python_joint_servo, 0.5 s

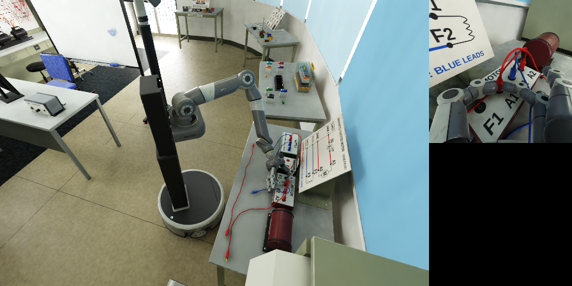R joints -9 74 -38 104 -106 40 -103, 534 -456 73, 10 -94 -33, -99 -11 3, 6, tips 0 -17 157, 30 95 176, 0 12 160, -30 95 176. Torso joints 816. Base. Camera -4 -1007 1062, 16 70 -70, 97 -25 -3
arm.servo_j([-0.158, 1.299, -0.658, 1.812, -1.858, 0.698, -1.796])
arm.gripper.move(0.006)
arm.move_thumb(0.000, -0.017, 0.157)
arm.move_index(0.030, 0.095, 0.176)
arm.move_middle(0.000, 0.012, 0.160)
arm.move_ring(-0.030, 0.095, 0.176)
torso.move(0.816)
base.move(0.000, 0.000, 0.000)

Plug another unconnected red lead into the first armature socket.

arm.servo_j([-0.164, 1.295, -0.661, 1.818, -1.854, 0.699, -1.803])
arm.gripper.move(0.000)
arm.move_thumb(0.000, -0.013, 0.154)
arm.move_index(0.030, 0.108, 0.169)
arm.move_middle(0.000, 0.004, 0.154)
arm.move_ring(-0.030, 0.109, 0.168)
